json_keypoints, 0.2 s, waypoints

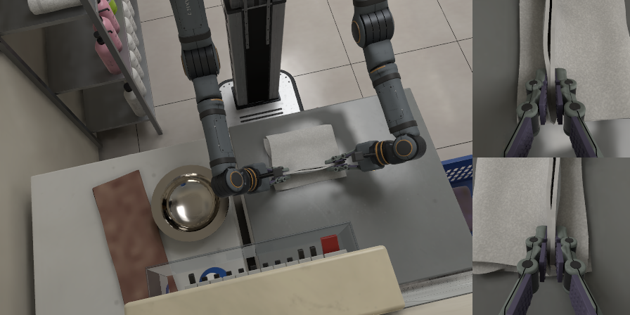R 515 -54 44, -17 71 -68, 96 -2 -26, 6. L 520 92 44, -20 -71 -68, -97 3 26, 6. Camera 867 -201 1196, -35 2 -94, 21 98 -6
{"right": {"points": [535.2, -139.2, 125.4, 502.2, -53.5, 47.1, 527.6, -54.1, 40.1]}, "left": {"points": [543.9, 176.9, 125.8, 507.2, 92.5, 47.7, 532.5, 91.8, 41.0]}}

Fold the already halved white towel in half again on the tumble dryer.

{"right": {"points": [534.1, -139.5, 125.5, 505.9, -54.0, 45.2, 530.1, -54.8, 39.7]}, "left": {"points": [543.0, 176.6, 125.8, 510.3, 92.4, 45.8, 534.0, 91.8, 40.5]}}
